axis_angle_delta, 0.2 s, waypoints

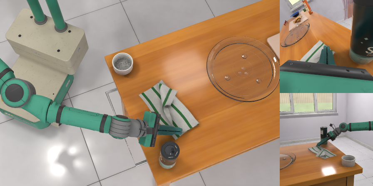R 57 974 31, -42 72 -55, 87 16 -46, 2. Camera 514 1007 1504, -35 -15 -93, -39 92 0

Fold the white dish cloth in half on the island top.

position: 0.4 -0.2 -0.1; rotation: 0.09 -0.46 -0.88 3.4; gripper: 0.0
